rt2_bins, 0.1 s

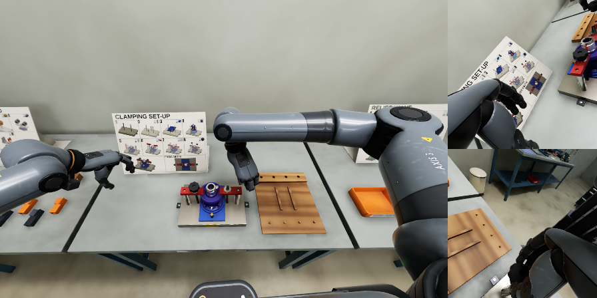R 445 -106 198, 18 -6 -98, -93 -32 -15, 29, tips 16 22 123, 25 68 124, 6 68 124, -14 42 57. L 459 320 223, 0 0 -100, -85 53 0, 57, tips 17 -10 124, 27 -84 125, 6 -84 125, -13 -40 67. Base. Head -4 47. Camera 130 -6 688, 68 -4 -73, -6 -100 0

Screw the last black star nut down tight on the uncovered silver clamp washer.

0 126 142 128 128 126 140 216 128 128 128 128 128 128 128 128 128 128 128 128 128 128 128 128 128 128 103 128 128 128 128 128 128 128 128 128 128 128 128 128 128 128 128 128
